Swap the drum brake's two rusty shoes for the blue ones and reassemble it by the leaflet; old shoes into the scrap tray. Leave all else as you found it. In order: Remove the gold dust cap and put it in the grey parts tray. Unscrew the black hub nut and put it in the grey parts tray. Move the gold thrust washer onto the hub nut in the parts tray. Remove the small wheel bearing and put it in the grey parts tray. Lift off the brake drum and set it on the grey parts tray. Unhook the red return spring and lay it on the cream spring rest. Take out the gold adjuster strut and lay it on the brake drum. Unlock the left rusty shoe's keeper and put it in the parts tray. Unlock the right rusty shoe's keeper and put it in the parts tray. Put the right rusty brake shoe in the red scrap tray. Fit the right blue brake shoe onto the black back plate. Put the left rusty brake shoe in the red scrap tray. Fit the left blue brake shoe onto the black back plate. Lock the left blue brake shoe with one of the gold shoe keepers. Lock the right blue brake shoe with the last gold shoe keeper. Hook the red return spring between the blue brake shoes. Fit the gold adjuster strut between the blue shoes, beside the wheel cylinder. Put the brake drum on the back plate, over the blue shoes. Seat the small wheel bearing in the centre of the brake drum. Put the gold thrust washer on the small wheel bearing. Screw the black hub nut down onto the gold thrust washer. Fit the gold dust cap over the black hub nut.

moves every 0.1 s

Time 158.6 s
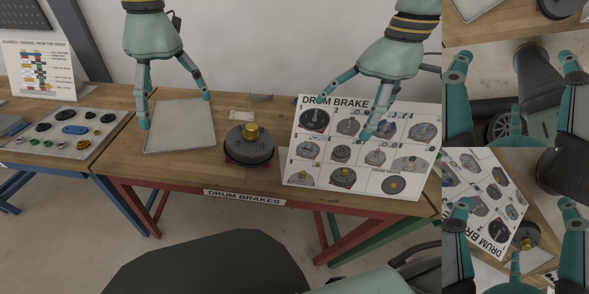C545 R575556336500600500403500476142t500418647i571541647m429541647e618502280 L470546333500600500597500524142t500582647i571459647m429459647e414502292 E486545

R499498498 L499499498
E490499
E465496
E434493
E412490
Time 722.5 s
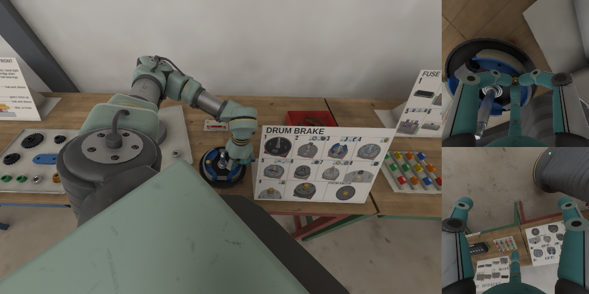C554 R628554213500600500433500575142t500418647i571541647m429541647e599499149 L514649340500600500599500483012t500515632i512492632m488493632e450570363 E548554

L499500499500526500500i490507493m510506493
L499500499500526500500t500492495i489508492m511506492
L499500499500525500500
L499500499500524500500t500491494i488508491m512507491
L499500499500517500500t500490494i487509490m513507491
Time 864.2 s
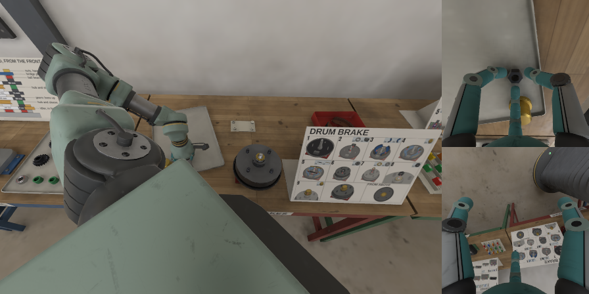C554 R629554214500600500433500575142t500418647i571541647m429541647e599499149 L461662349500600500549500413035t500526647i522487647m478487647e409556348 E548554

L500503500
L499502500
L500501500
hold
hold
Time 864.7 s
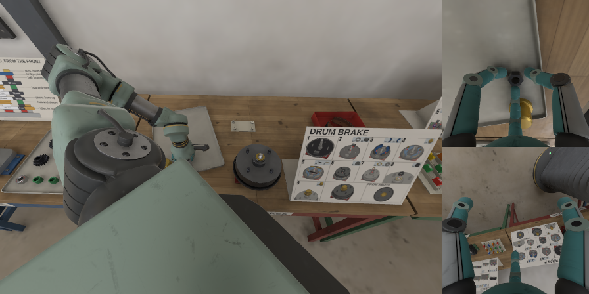C554 R629554214500600500433500575142t500418647i571541647m429541647e599499149 L461664349500600500549500413035t500526647i522487647m478487647e410557348 E548554

hold
L500498499
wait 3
Lt500495500i496502500m504502500
L499499499m504503500
Lt500494500i496503500m505503500
Lt500494500i496503500m505503500
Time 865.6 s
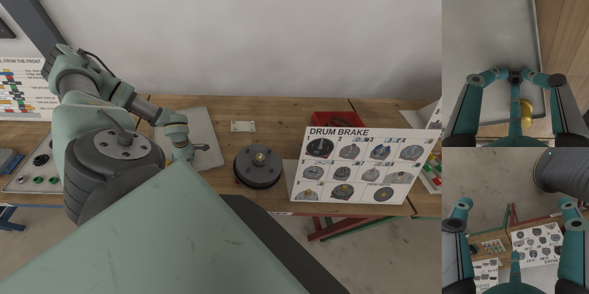C554 R629554214500600500433500575142t500418647i571541647m429541647e599499149 L461664349500600500549500413026t500520647i518489647m481489647e410557348 E548554

Lt500494500i496503500m505503500
Lt500499500i495502500m501500500
Lt500497499i497501499m503502499
Lt500494497i494503496m507504496
Lt500495498i496502497m506504497
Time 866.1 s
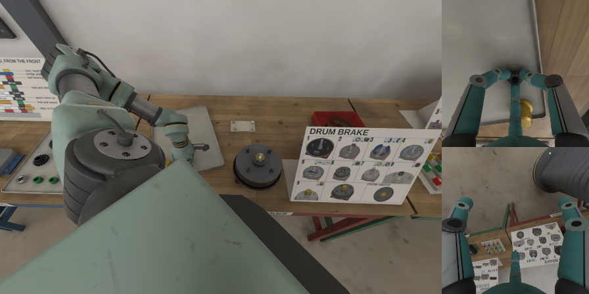C554 R629554214500600500433500575142t500418647i571541647m429541647e599499149 L461664349500600500549500413020t500517647i516491646m484490647e410556348 E548554

hold
Lm505503498
Li496503498
hold
hold
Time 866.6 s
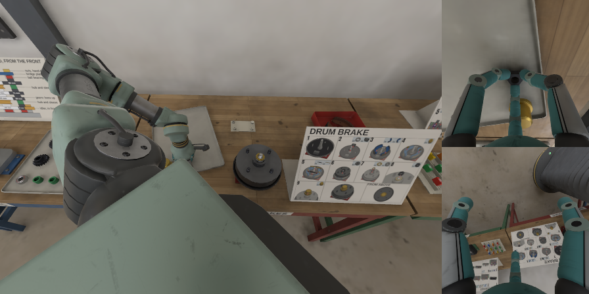C554 R629554214500600500433500575142t500418647i571541647m429541647e599499149 L461664349500600500549500413020t500517647i516491646m484490647e410557348 E548554

Lt500493497i492505497m508506496
Lt500489495i487507494m513509493
Lt500488494i486508493m515510492
hold
hold
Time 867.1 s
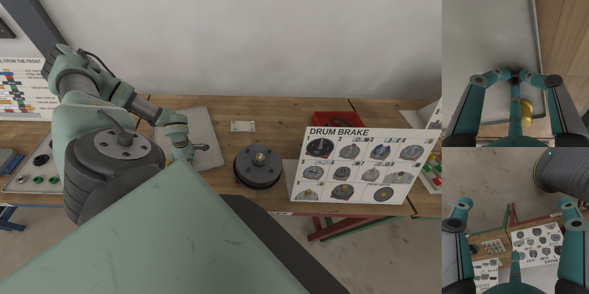C554 R629554214500600500433500575142t500418647i571541647m429541647e599499149 L461664349500600500549500413019t500516646i515491646m484491647e410557348 E548554

L500494499
L500489498
L499485499
L499485499
L499489499
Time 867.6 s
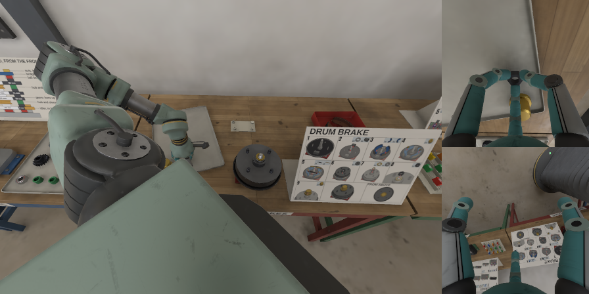C554 R629554214500600500433500575142t500418647i571541647m429541647e599499149 L461660349500600500549500413019t500516646i515491646m484491647e408555347 E548554

hold
hold
hold
L500496500
L501492499500499500500
L501488499500495500500
